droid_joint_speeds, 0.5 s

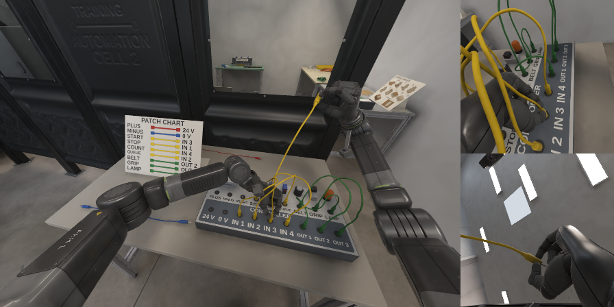R joints 62 33 -20 59 -9 85 63, 534 -238 1262, 29 92 27, -66 -2 75, 0, tips 17 35 106, 19 55 108, 6 45 62, -10 43 56, -22 42 51. L joints 72 10 -79 84 88 -57 2, 406 -148 890, -33 -12 -94, -33 94 -1, 0, tips 15 -36 124, 17 -55 125, 6 -44 67, -10 -41 59, -22 -40 54. Torso joints 283. Base. Head 0 34. Camera 106 -2 1387, 80 0 -61, 0 -100 0

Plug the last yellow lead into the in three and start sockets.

[-0.05, 0.27, -0.25, 0.40, -0.17, -0.42, 0.44, 1.00, 0.000, 0.000, 0.000, 0.000, 0.000, 0.000, 0.000, 0.000, 0.000, 0.000, 0.000, 0.000, 0.000, 0.000, 0.000, 0.16, 0.28, 0.15, 0.08, 0.22, -0.18, -0.05, 0.86, -0.002, 0.011, 0.001, -0.004, -0.013, 0.000, 0.000, 0.000, 0.004, 0.000, 0.003, 0.008, 0.000, -0.001, 0.006, 0.001, 0.000, 0.000, 0.000, 0.00, 0.00]
